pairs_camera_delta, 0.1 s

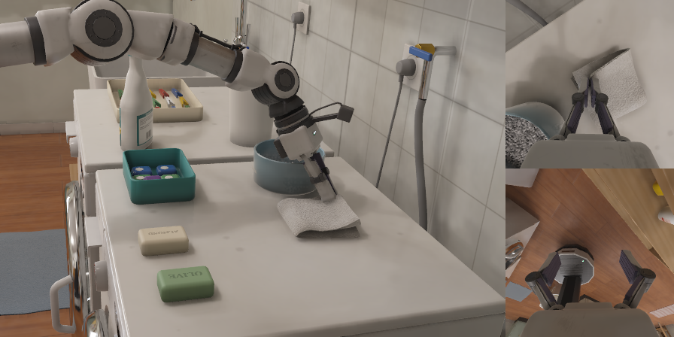R -290 411 254, -6 93 37, -47 30 -83, 96. L 136 42 1137, 45 88 18, -32 34 -89, 3. Camera 502, 6 -93 -37

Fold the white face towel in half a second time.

R: position x=+0 y=+0 z=+0 rotation rx=+0.0 ry=+0.0 rz=-0.1 | L: position x=+0 y=+0 z=+0 rotation rx=+0.1 ry=+0.3 rz=-0.4 grip=-3
